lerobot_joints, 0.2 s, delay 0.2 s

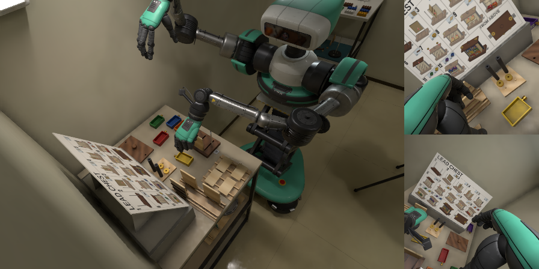R joints 133 50 -60 84 -97 116 -149, 472 -282 1299, 0 0 -100, 100 0 0, 96, tips 15 -12 123, 21 106 124, 4 106 125, -13 107 122, -28 104 102. L joints 105 -2 -83 75 56 -87 73, 563 -145 971, 0 0 -100, -100 4 0, 41, tips 15 -5 124, 15 -78 126, 6 -43 75, -10 -40 66, -21 -39 60. Torso joints 189. Base. Camera 862 297 1672, -41 -48 -78, -67 74 -9
{"right_j1.pos": 132.5, "right_j2.pos": 49.7, "right_j3.pos": -59.5, "right_j4.pos": 84.0, "right_j5.pos": -97.2, "right_j6.pos": 115.6, "right_j7.pos": -148.5, "right_grip.pos": 100, "right_thumb_x.pos": 15.0, "right_thumb_y.pos": -12.0, "right_thumb_z.pos": 123.1, "right_index_x.pos": 21.1, "right_index_y.pos": 105.6, "right_index_z.pos": 124.2, "right_middle_x.pos": 3.9, "right_middle_y.pos": 106.2, "right_middle_z.pos": 125.3, "right_ring_x.pos": -12.5, "right_ring_y.pos": 106.7, "right_ring_z.pos": 121.6, "right_little_x.pos": -28.1, "right_little_y.pos": 104.4, "right_little_z.pos": 102.2, "left_j1.pos": 104.7, "left_j2.pos": -1.5, "left_j3.pos": -83.2, "left_j4.pos": 74.7, "left_j5.pos": 56.3, "left_j6.pos": -86.6, "left_j7.pos": 72.9, "left_grip.pos": 43, "left_thumb_x.pos": 15.0, "left_thumb_y.pos": -4.9, "left_thumb_z.pos": 124.3, "left_index_x.pos": 14.9, "left_index_y.pos": -78.2, "left_index_z.pos": 125.5, "left_middle_x.pos": 6.2, "left_middle_y.pos": -43.3, "left_middle_z.pos": 74.7, "left_ring_x.pos": -9.7, "left_ring_y.pos": -39.9, "left_ring_z.pos": 66.3, "left_little_x.pos": -20.9, "left_little_y.pos": -38.9, "left_little_z.pos": 60.1, "t1.pos": 188.7, "forward.pos": 0.0, "left.pos": 0.0, "turn_left.pos": 0.0}

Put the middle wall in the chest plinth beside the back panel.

{"right_j1.pos": 132.5, "right_j2.pos": 49.7, "right_j3.pos": -59.5, "right_j4.pos": 83.9, "right_j5.pos": -97.2, "right_j6.pos": 115.5, "right_j7.pos": -148.6, "right_grip.pos": 100, "right_thumb_x.pos": 14.9, "right_thumb_y.pos": -11.9, "right_thumb_z.pos": 123.1, "right_index_x.pos": 21.1, "right_index_y.pos": 105.6, "right_index_z.pos": 124.3, "right_middle_x.pos": 3.9, "right_middle_y.pos": 106.2, "right_middle_z.pos": 125.3, "right_ring_x.pos": -12.6, "right_ring_y.pos": 106.7, "right_ring_z.pos": 121.6, "right_little_x.pos": -28.1, "right_little_y.pos": 104.3, "right_little_z.pos": 102.2, "left_j1.pos": 106.7, "left_j2.pos": -2.2, "left_j3.pos": -86.2, "left_j4.pos": 64.9, "left_j5.pos": 59.2, "left_j6.pos": -81.8, "left_j7.pos": 69.2, "left_grip.pos": 20, "left_thumb_x.pos": 15.0, "left_thumb_y.pos": -22.4, "left_thumb_z.pos": 124.6, "left_index_x.pos": 14.9, "left_index_y.pos": -66.1, "left_index_z.pos": 125.5, "left_middle_x.pos": 6.1, "left_middle_y.pos": -43.5, "left_middle_z.pos": 74.7, "left_ring_x.pos": -9.8, "left_ring_y.pos": -40.0, "left_ring_z.pos": 66.2, "left_little_x.pos": -21.4, "left_little_y.pos": -39.0, "left_little_z.pos": 60.2, "t1.pos": 188.3, "forward.pos": 0.0, "left.pos": 0.0, "turn_left.pos": 0.0}
